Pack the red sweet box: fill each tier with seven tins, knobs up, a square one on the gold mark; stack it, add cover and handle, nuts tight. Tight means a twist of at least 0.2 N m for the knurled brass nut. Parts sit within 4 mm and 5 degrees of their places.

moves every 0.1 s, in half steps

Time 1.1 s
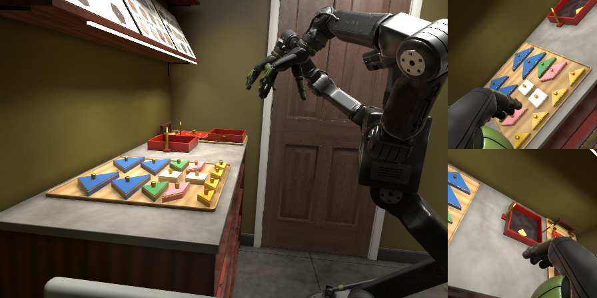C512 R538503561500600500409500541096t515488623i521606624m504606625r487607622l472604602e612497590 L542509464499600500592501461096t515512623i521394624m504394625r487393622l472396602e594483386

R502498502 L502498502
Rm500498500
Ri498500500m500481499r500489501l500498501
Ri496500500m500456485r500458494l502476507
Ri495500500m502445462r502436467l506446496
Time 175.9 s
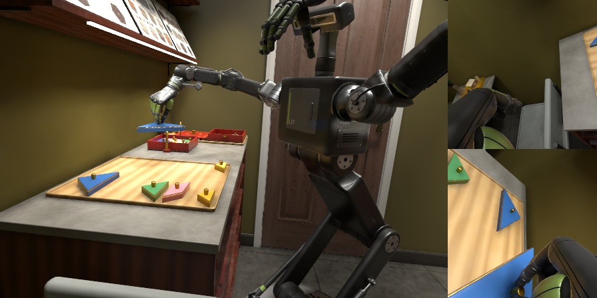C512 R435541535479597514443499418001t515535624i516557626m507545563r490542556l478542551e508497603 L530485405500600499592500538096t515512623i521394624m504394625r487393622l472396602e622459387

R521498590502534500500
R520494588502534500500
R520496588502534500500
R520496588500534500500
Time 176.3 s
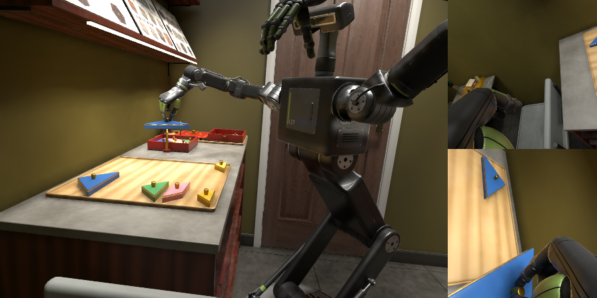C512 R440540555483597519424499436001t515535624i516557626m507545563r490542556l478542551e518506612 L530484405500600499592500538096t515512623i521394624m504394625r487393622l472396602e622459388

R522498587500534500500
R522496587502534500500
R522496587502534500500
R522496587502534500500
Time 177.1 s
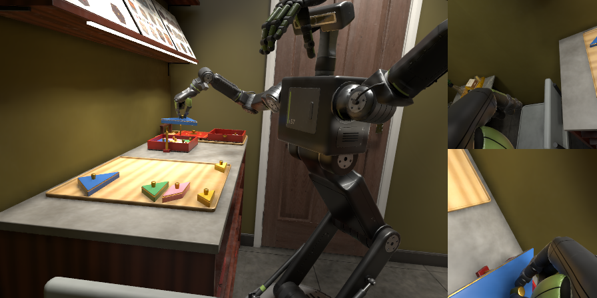C512 R450541593495597524402499482001t515535624i516557626m507545563r490542556l478542551e536524618 L530484405500600499592501538096t515512623i521394624m504394625r487393622l472396602e622458387

R526496585502534500500
R528496584502534500500
R528498584502534500500e522524500
R527498582502534500500e518522499
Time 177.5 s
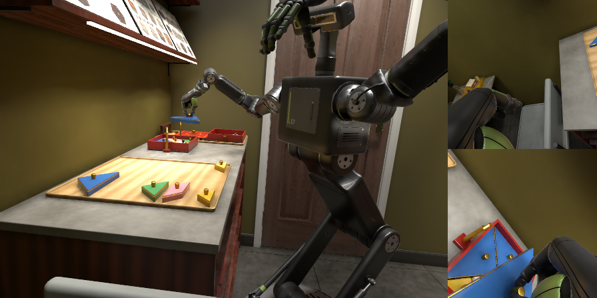C512 R456541612501597525400499507001t515535624i516557626m507545563r490542556l478542551e542529619 L530484405500600499592501538096t515512623i521394624m504394625r487393622l472396602e622458387

R528496584500534500500e516516501
R530496584500534500500e516512501
R530498584502534498500e514510499
R532496584502534500500e512506500
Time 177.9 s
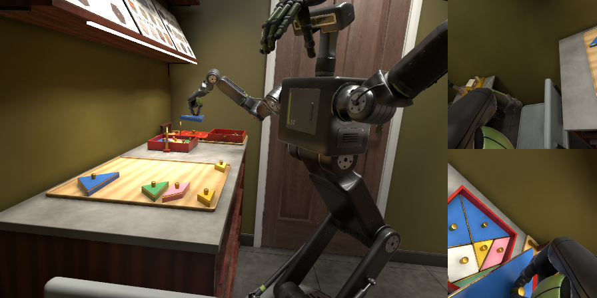C512 R463541631508597524405500532001t515535624i516557626m507545563r490542556l478542551e546533619 L530484406500600499592501538096t515512623i521394624m504394625r487393622l472396602e622459388

R534498583502534500500e512506500
R534498583502532500500
R534496583500534500500
R534498583500534500500
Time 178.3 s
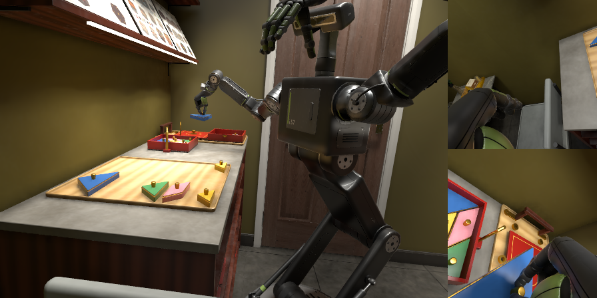C512 R470541650514597521416500555001t515535624i516557626m507545563r490542556l478542551e548533619 L530484406500600499592501538096t515512623i521394624m504394625r487393622l472396602e622459387

R533496581502534500500
R533494581502534500500e494494501
R536494583502534500500e490492502
R538494583502534500500e490488502
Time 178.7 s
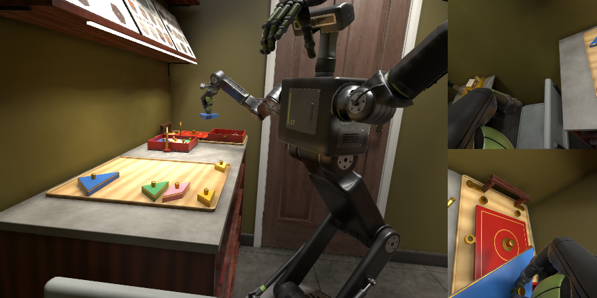C512 R478541669519597517433500574001t515535624i516557626m507545563r490542556l478542551e547532619 L530484405500600499592501538096t515512623i521394624m504394625r487393622l472396602e622459387

R538496583502534500500e488484502
R537500581502534500500e484480501
R537510579502532500500e484482501
R531530571502530500500
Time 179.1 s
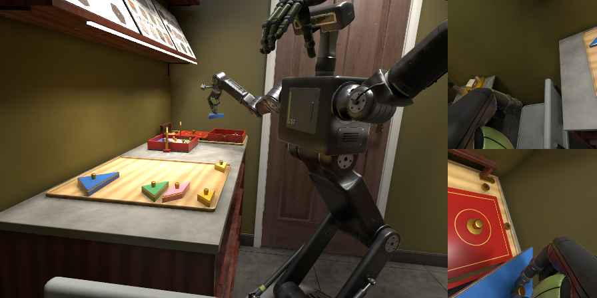C512 R487543686522597511453501588000t515535624i516557626m507545563r490542556l478542551e544528619 L530484406500600499592501538096t515512623i521394624m504394625r487393622l472396602e622458387

R530556564502526500500t502524491i505474488r499501500
R524560551504522499500
R519556539504518499500
R511544528502512500500
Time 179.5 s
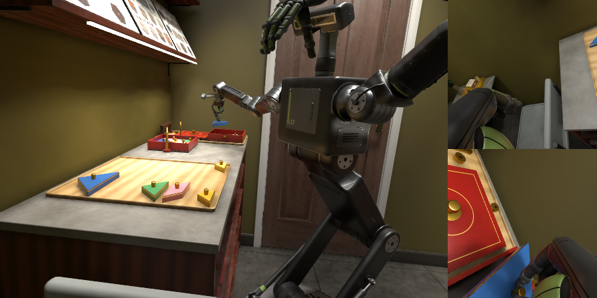C512 R492556697525597508468500595001t513535624i516556625m507545563r490543556l478542551e543527619 L530484406500600499592501538096t515512623i521394624m504394625r487393622l472396602e622459387

R507536517500508500500t504525489i504476488
R503522508
R503512504
Rt506525490i503476488
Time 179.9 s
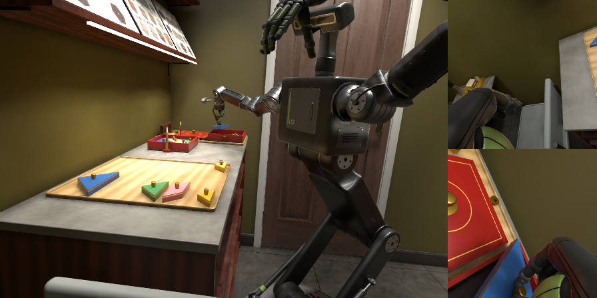C512 R493561699525597507470501595000t511536623i518555625m507545563r490543556l478542551e542527619 L530484406500600499592501538096t515512623i521394624m504394625r487393622l472396602e622459387

R500498498
Rt509524490
hold
hold
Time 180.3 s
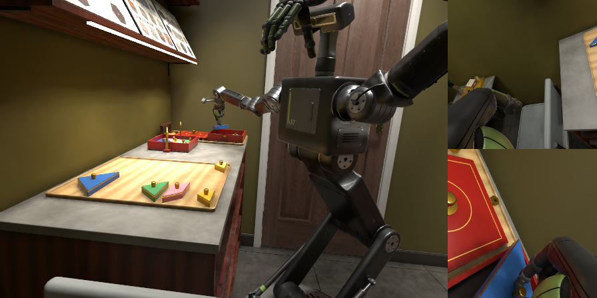C512 R493561700525597507470500595000t512535624i517555625m507545563r490543556l478542551e542527619 L530484406500600499592501538096t515512623i521394624m504394625r487393622l472396602e622459387

Rt510525490
hold
R499496494
R497496492
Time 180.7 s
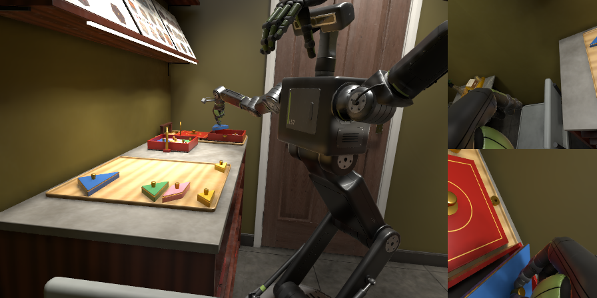C512 R493561699525597507470500595000t516535624i517555625m507545563r490543556l478542551e542527619 L530484406500600499592501538096t515512623i521394624m504394625r487393622l472396602e622459387

hold
Rt500520491i503482491
hold
Rt497500502i499503503m499499512r501497510l501497509
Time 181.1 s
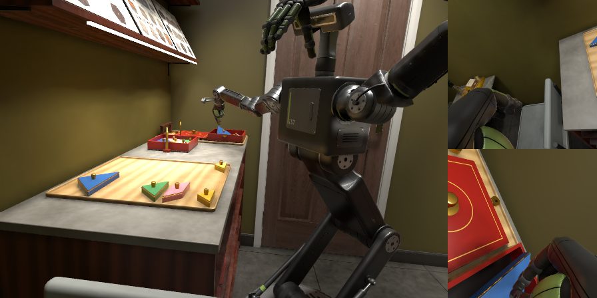C512 R493561699525597507470500595000t517541623i517550624m507545563r490543556l478542551e542527619 L530484405500600499592501538096t515512623i521394624m504394625r487393622l472396602e622459387

Rt498500502i500501502
Rt499502501i500500501r500498508
Rt500505498i501494498m500500502l500500502
Rt501516494i503484494m500500498r500500498l500501498
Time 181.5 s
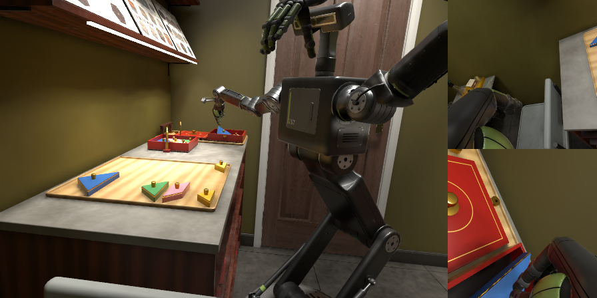C512 R493561699525597507470500595000t516540624i517551626m506543574r490540566l479539560e542527619 L530484406500600499592501538096t515512623i521394624m504394625r487393622l472396602e622459387

Rt501520492i504479491m501500497r500500498l501500498
Rt501518493i501487494m500500499r500500498
Rt500500501i497504501m500500514r500500499
Rt500476504i500530504m498515539r500500501
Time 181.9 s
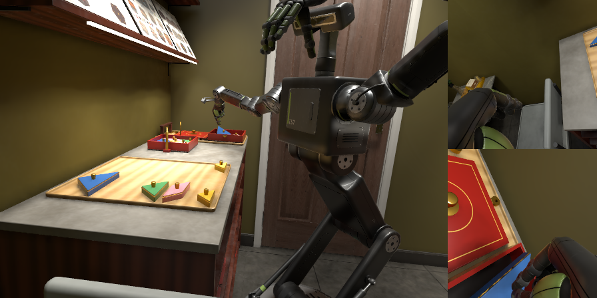C512 R493561699525597507470500595000t514542624i519552626m506543575r490540564l479539558e542527619 L530484406500600499592501538096t515512623i521394624m504394625r487393622l472396602e622459387

Rt501451501i504550500m499547550l500500501
Rt501455499i505542499m500557537r500500502
Rt501470496r500500502l500500501
Rt500485497i503512497m502521501l500500501
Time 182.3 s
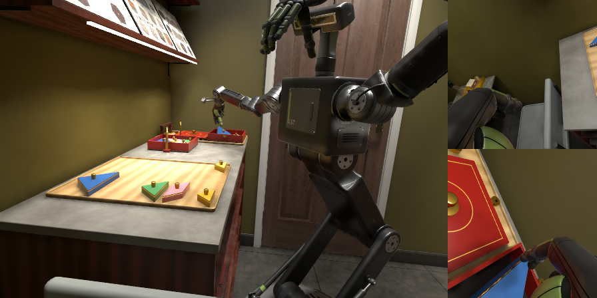C512 R493561699525597507470500595090t515494625i523599626m506598626r490540566l479539559e542527619 L530484406500600499592501538096t515512623i521394624m504394625r487393622l472396602e622459387

Rm501510499
hold
Ri500503499m500504500
R502498498500500502500t500512501i500489500m500488500
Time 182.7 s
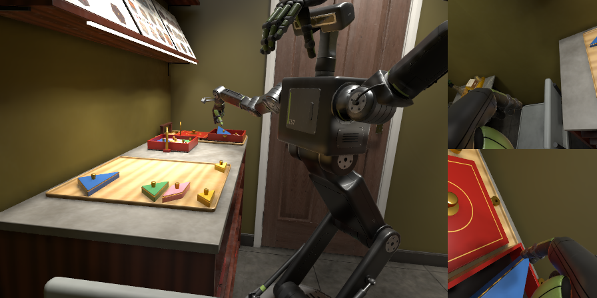C512 R493561699525597507470500595096t515488623i524604625m506606625r490540566l479539559e542527619 L530484406500600499592501538096t515512623i521394624m504394625r487393622l472396602e622459387

R506498497503502506500t500516501m500488500
R513500495504502511500t500514501i500488500m500488500
R517502495507502517500t500512500i500489500m500488500
R522504496508504519500t500513500i500487500m500488500
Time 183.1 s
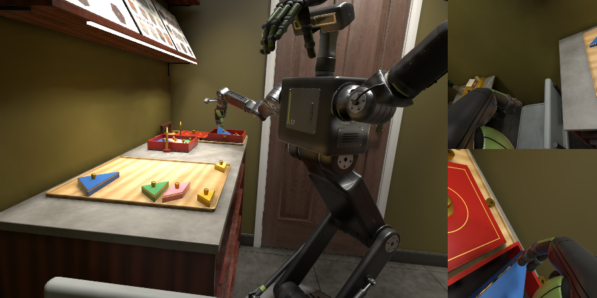C512 R495562699515598511472494596066t515507625i524587626m506588625r490540566l479539559e549532619 L530484406500600499592501538096t515512623i521394624m504394625r487393622l472396602e622459387

R522504496508504521500t500513500i500488500m500488500
R522504496508504521500t500511500i500488500m500488500
R524506496508504521500t500509500i500488500m500488500
R522506496508504521500t500509500i500490500m500488500
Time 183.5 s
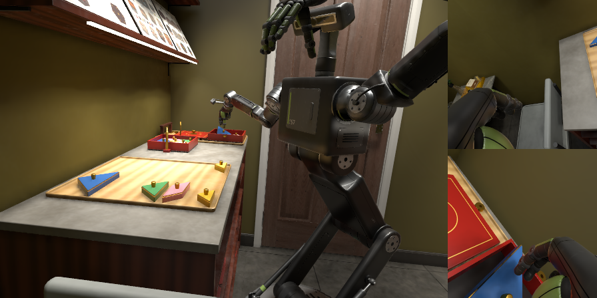C512 R500563699500599517477484596037t515520625i524571626m506573625r490540566l479539559e558541617 L530484406500600499592501538096t515512623i521394624m504394625r487393622l472396602e622459387

R522506496508504521500t500502500m500495500
R518506497508504519500t500503500m500496500
R508512499506504519500i500498500
R500514500505504515500t501511498i499495499m500494499r500500498l500500499
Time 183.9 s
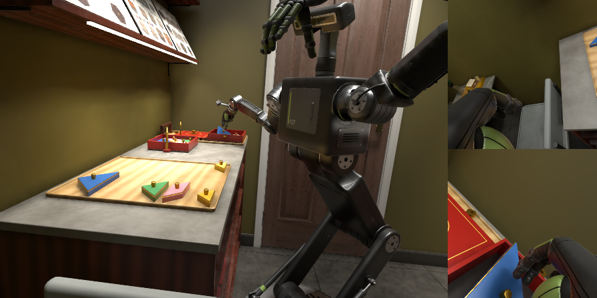C512 R503566699486597522483476596028t515524625i524567625m506568625r490540566l479539559e565548613 L530484405500600499592501538096t515512623i521394624m504394625r487393622l472396602e622459387

R498512500504502511500t500505499i500498499m500498499r500500499l499500500
R498506498503502508500t500501500i500501500m500501500r500500501l500500501
Rt499496501r500500501l500500501
hold
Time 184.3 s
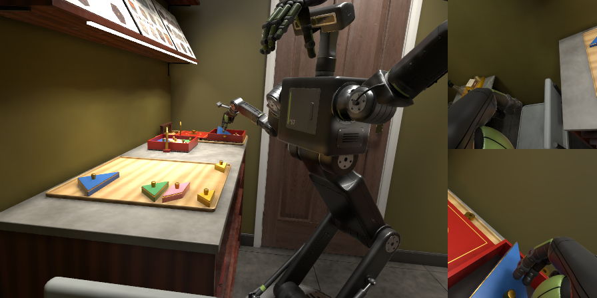C512 R502567699482596524485474595026t515526624i524567625m506567625r490540566l479539560e566551611 L530484406500600499592501538096t515512623i521394624m504394625r487393622l472396602e622459387

hold
R500500498
R498504498
R497508496
R498510498
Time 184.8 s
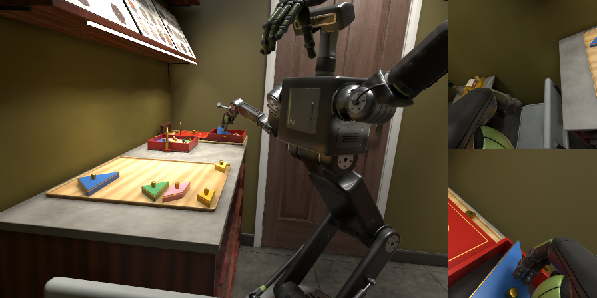C512 R502569699483596524485474595026t515526625i524567625m506567625r490540566l479539560e565551611 L530484406500600499592501538096t515512623i521394624m504394625r487393622l472396602e622459387

R498508498
R498508498
R498508498
R498508500
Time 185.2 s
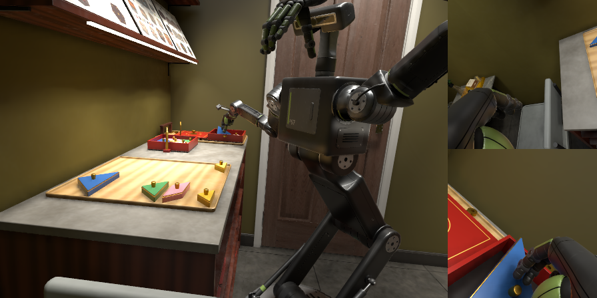C512 R502571699483596524485474595026t515526625i524567625m506567625r490540566l479539560e565552611 L530484406500600499592501538096t515512623i521394624m504394625r487393622l472396602e622459387

R498506500
R498504498
R500500498
R500498498
hold
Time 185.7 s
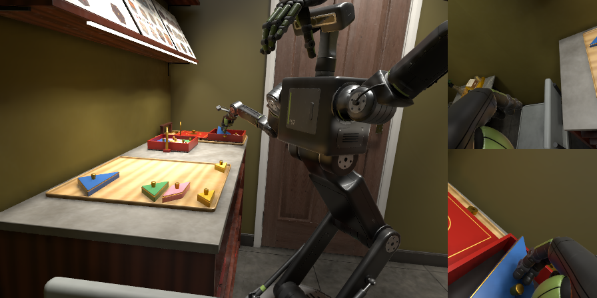C512 R502572700483596524485474595026t515526625i524567625m506567625r490540566l479539560e565552611 L530484406500600499592501538096t515512623i521394624m504394625r487393622l472396602e622459387

hold
Rt500506500i500496500m500495500
hold
Rt500506500i500495500m500495500
Rt500505500i500495500m500495500
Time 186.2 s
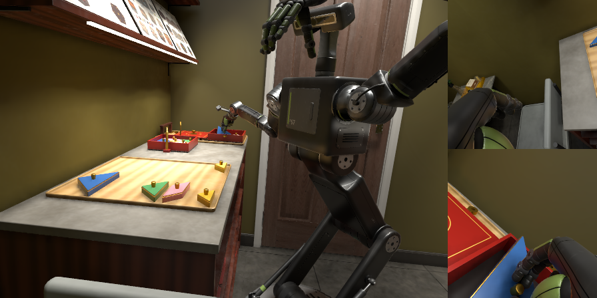C512 R502572700483596524485474595015t515532625i524562625m506562625r490540566l479539560e565552611 L530484406500600499592501538096t515512623i521394624m504394625r487393622l472396602e622459387

Rt500505500i500495500m500495500
Rt500505500i500495500m500495500
Rt500505500i500495500m500495500
Rt500500499i500499500m500495500
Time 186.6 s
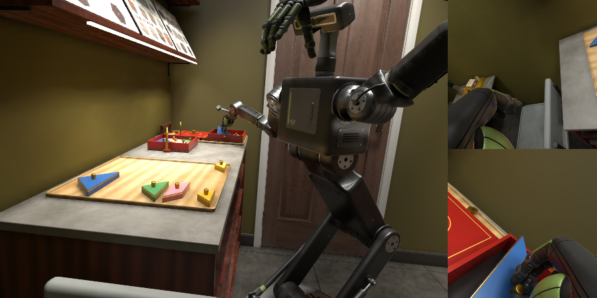C512 R502572700483596524485474595007t515535625i524558626m506557626r490540566l479539560e565552611 L530484405500600499592501538096t515512623i521394624m504394625r487393622l472396602e622459387

Rt500506498i499497499m500498499
Rt501512496i499495498m500496497r500501498l500501498
Rt502518494i498493497m500495496r500500497l501500497
Rt501514496i499494498m500496498r500500497l501500497
Ri499493498m499495498r500500497l501500497
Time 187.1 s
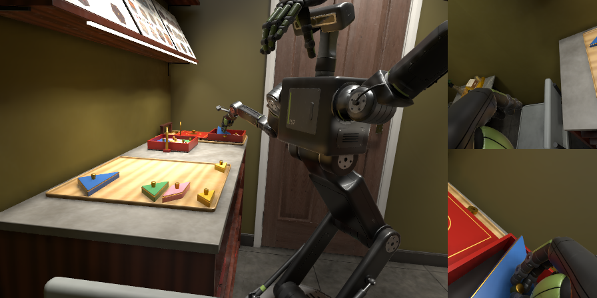C512 R502573700483596523485474595005t515537624i524558625m507556625r490540563l479539557e565552611 L530484406500600499592501538096t515512623i521394624m504394625r487393622l472396602e622459387

Rt501513496r500500497
Ri498492497r500500497l500500498
Rr500500497l500500498
Rt502514495l500500498
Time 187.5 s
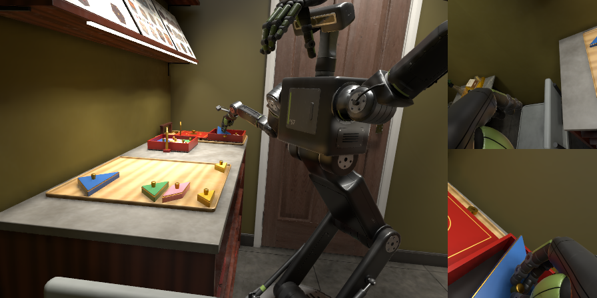C512 R502573700483596524485474595004t515537624i524557625m506556625r490540559l479539554e565552611 L530484406500600499592501538096t515512623i521394624m504394625r487393622l472396602e622459387

Rm500495497r500501497l500501498
Rl500501498
Ri498492497m500494497
Rt502515495i498491497r499501499l500501499
Rl500501499
hold
Rt502516494r500501499l500501499
R497494496i498490496
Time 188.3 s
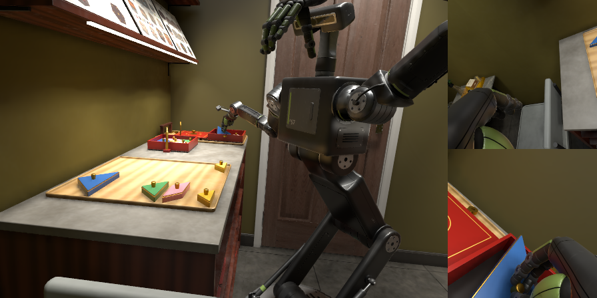C512 R502572700483596524485474595004t515538624i524558626m506556625r490542556l478542551e565552611 L530484406500600499592501538096t515512623i521394624m504394625r487393622l472396602e622459387

R497492496r500501499
R497488494
R495486495
R493488493498502500500
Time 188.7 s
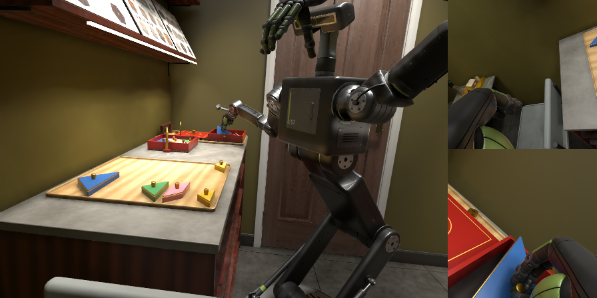C512 R501571699483596523485474595004t515538624i524557625m506556625r490543556l478542551e565552611 L530484406500600499592501538096t515512623i521394624m504394625r487393622l472396602e622459387

R490490492498504500500
R490492492498506498500
R490490492498506498500
R490490490498504498500
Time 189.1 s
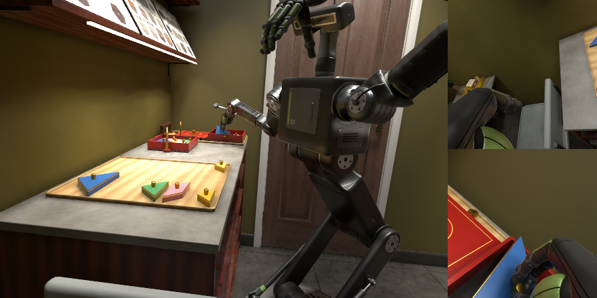C512 R499570698484596522489476596004t515538624i524557625m506556625r490543556l478542551e563551612 L530484406500600499592501538096t515512623i521394624m504394625r487393622l472396602e622459387

R490492492496506499500
R491494494494508499500
R491496498493506497500
R494496499493506495500
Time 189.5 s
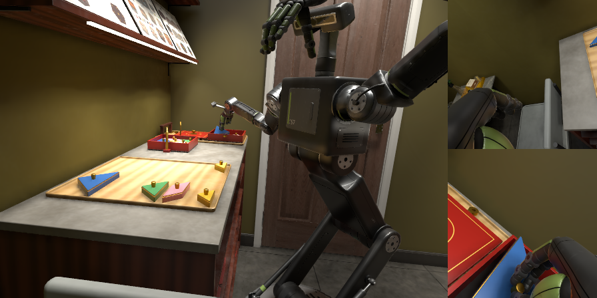C512 R498570697487597518493481598004t515538624i524557625m506556625r490543556l478542551e560549613 L530484406500600499592501538096t515512623i521394624m504394625r487393622l472396602e622459387

R494496499493508495500
R492498499491508496500
R492498501491508496500
R492498501493506495500
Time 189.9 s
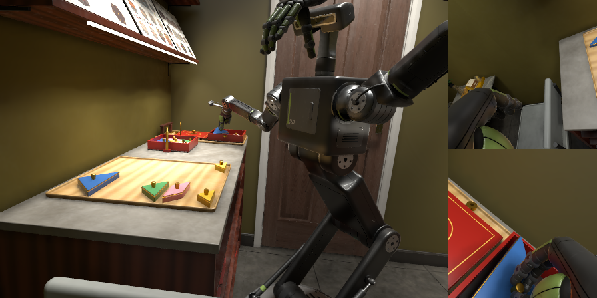C512 R496570698491599513498487599004t515538624i524557625m506556625r490543556l478542551e556546615 L530484406500600499592501538096t515512623i521394624m504394625r487393622l472396602e622459387

R494498499493504493500
R494498499490504492500
R492498501490502492500
R492500501491502494500
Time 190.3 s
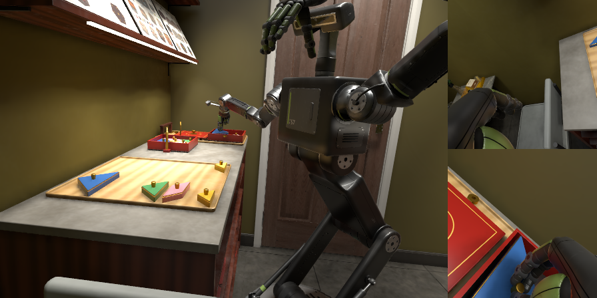C512 R495571698497600506500494600004t515538624i524557625m506556625r490543556l478542551e550541616 L530484406500600499592501538096t515512623i521394624m504394625r487393622l472396602e622459387

R494500501493502493500
R494498501493502493500
R494498499495500495500
R496496499497500496500
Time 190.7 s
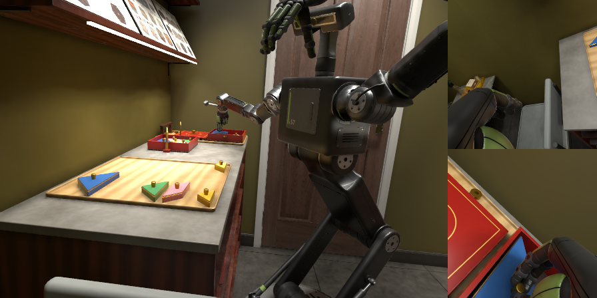C512 R494571699501600501501499600004t515538624i524557625m506556625r490543556l478542551e546537617 L530484406500600499592501538096t515512623i521394624m504394625r487393622l472396602e622459387

hold
hold
R500496498500500500500
hold
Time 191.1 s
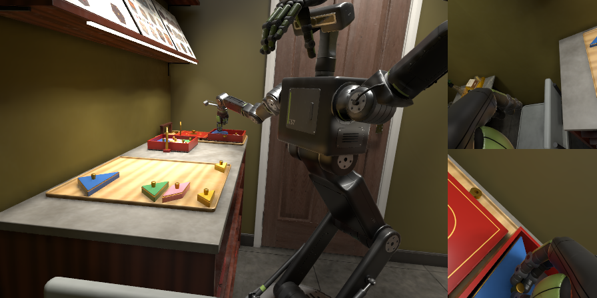C512 R494571699501600500501500600004t515538624i524557625m506556625r490543556l478542551e545536617 L530484406500600499592501538096t515512623i521394624m504394625r487393622l472396602e622459387

hold
hold
R499498496t503516494i498489496m500494498
R497500496
R497502494500500502500
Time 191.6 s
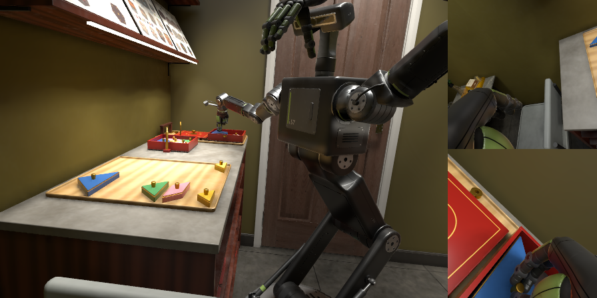C512 R494572699501600500501500600004t515538624i525557625m506556625r490543556l478542551e545536617 L530484406500600499592501538096t515512623i521394624m504394625r487393622l472396602e622459387

R495504495
R495506497500500502500
R495504497
R497502496
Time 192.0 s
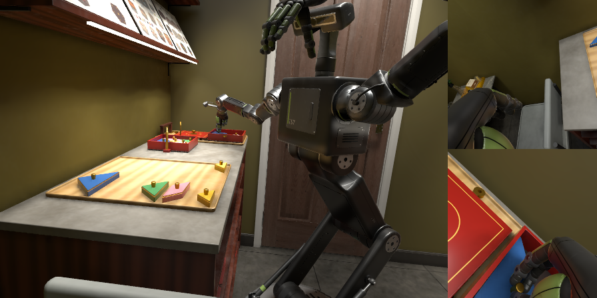C512 R493573699500600500501500600004t515538624i525557625m506556625r490543556l478542551e545537617 L530484406500600499592501538096t515512623i521394624m504394625r487393622l472396602e622459387

R499500496
R500500498
R500500498
R499500496
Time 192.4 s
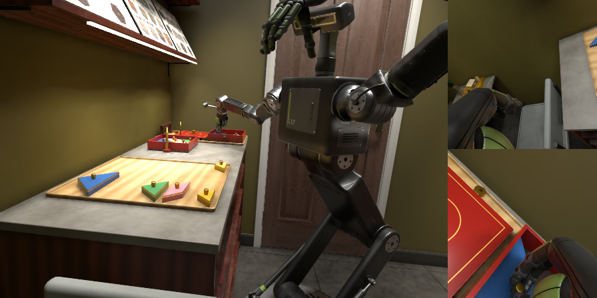C512 R493574699500600500501500600004t515538624i525557625m506556625r490543556l478542551e545537617 L530484406500600499592501538096t515512623i521394624m504394625r487393622l472396602e622459387

R499500496
hold
R500500498
R500500498
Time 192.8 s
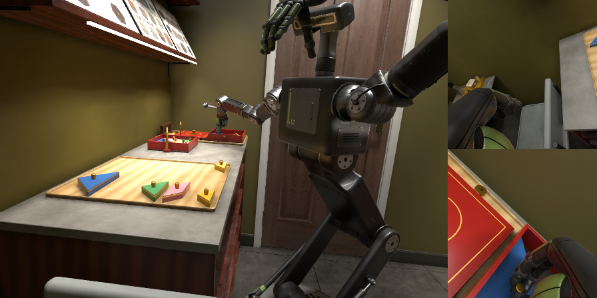C512 R493575698500600500501500600004t515538624i525557625m506556625r490543556l478542551e545537617 L530484406500600499592501538096t515512623i521394624m504394625r487393622l472396602e622459387

R500500498
Ri497489495
hold
hold
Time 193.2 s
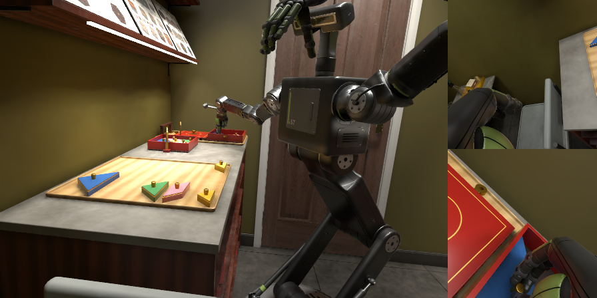C512 R493575699500600500501500600004t515538624i525557625m506556625r490543556l478542551e545538617 L530484406500600499592501538096t515512623i521394624m504394625r487393622l472396602e622459387

Rt501510497i498493498m500496498
Rt500502500i500499500m500499500
Rt500498500i500502500m500502500
Rt500497500i500504500m500504500
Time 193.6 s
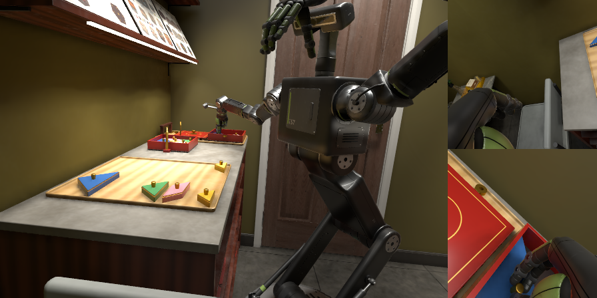C512 R493575699500600500501500600006t515536625i525558626m506557625r490543556l478542551e545538617 L530484406500600499592501538096t515512623i521394624m504394625r487393622l472396602e622459387

Rt500493500i500507500m500508500r500499501l500499501
Rt500493500i500507500m500508500r500497503
Rt500495500i499504500m500505500r500498506l501498505
Ri499501500m500501500l501499504
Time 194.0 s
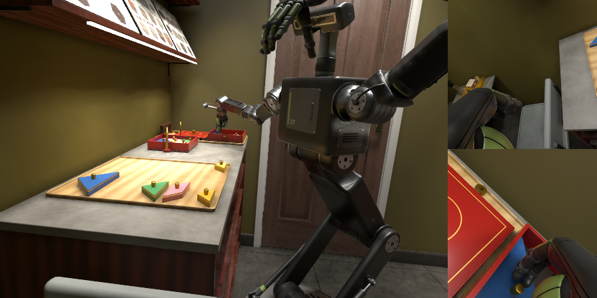C512 R493575699500600500501500600020t515530625i525565625m506564625r490540558l478541552e545537617 L530484406500600499592501538096t515512623i521394624m504394625r487393622l472396602e622459387

Ri499499500l501499506
Rr500500502l500499504
Rr500500502l500499504
Rr500500502l500500502
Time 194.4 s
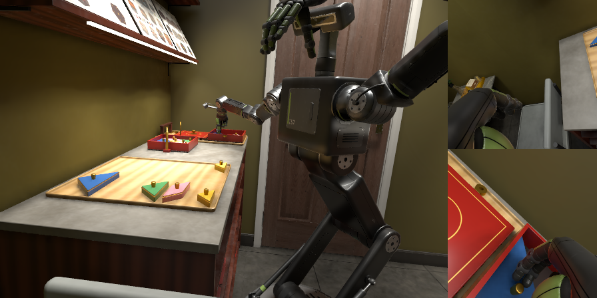C512 R493575699500600500501500600021t515529625i524564625m506564625r490540564l478539559e545537617 L530484406500600499592501538096t515512623i521394624m504394625r487393622l472396602e622459387

Rr500500502
R499494496t500497500i500503500m501503500r500500502
R499486496r500500502e494502499
R504476497500498500500t500498500
R513468495500494500500m500501500
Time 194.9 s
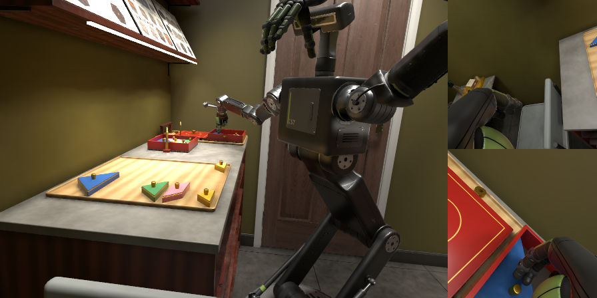C512 R493573698500600500500500600026t515526625i524567625m507567625r490540566l479539560e545538617 L530484406500600499592501538096t515512623i521394624m504394625r487393622l472396602e622459387

R527468493500488500500
R543476492500482500500
R553486492500478500500
R557494489500478500500
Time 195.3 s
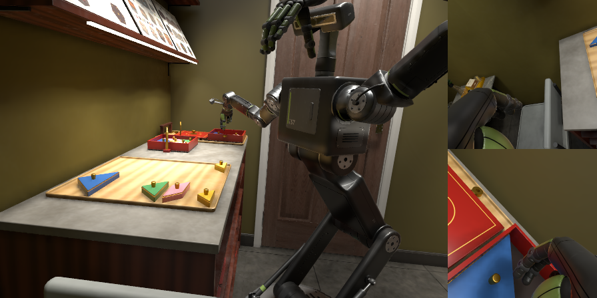C512 R502568697500600500488500599026t515526625i524567625m507567625r490540566l479539560e553541617 L530484405500600499592501538096t515512623i521394624m504394625r487393622l472396602e622459387

R557498489500478500500
R557498489500476500500
R555500488500478500500
R547504489500482500500
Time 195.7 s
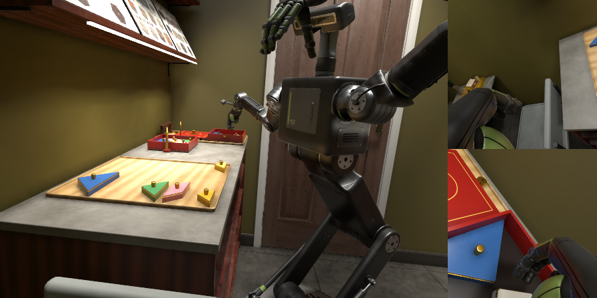C512 R514568695499600500471500596026t515526625i524567625m507567625r490540566l479539560e565546614 L530484406500600499592501538096t515512623i521394624m504394625r487393622l472396602e622459387

R537508491500486500500
R525508493500490500500
R515506495
R506502497500498500500
